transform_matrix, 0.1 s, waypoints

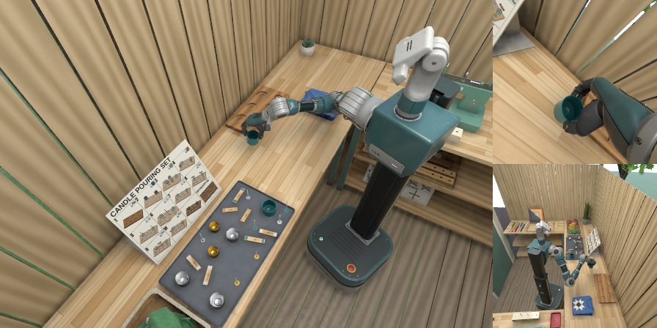R 258 -531 125, 6 -7 -100, 51 -86 9, 55, tips 15 11 124, 24 81 125, 6 81 125, -10 42 56, -22 41 51. Base. Camera 836 267 1187, -33 -51 -79, -79 62 -6
matrix: 0.860 0.507 0.057 0.258 0.510 -0.857 -0.070 -0.531 0.013 0.089 -0.996 0.125; gripper: 0.055; thumb: 0.015 0.011 0.124; index: 0.024 0.081 0.125; middle: 0.006 0.081 0.125; ring: -0.010 0.042 0.056; little: -0.022 0.041 0.051
base: 0.000 0.000 0.000

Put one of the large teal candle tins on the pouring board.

matrix: 0.882 0.468 0.061 0.214 0.472 -0.877 -0.088 -0.573 0.012 0.106 -0.994 0.123; gripper: 0.041; thumb: 0.016 0.020 0.124; index: 0.023 0.075 0.125; middle: 0.006 0.077 0.124; little: -0.021 0.041 0.051
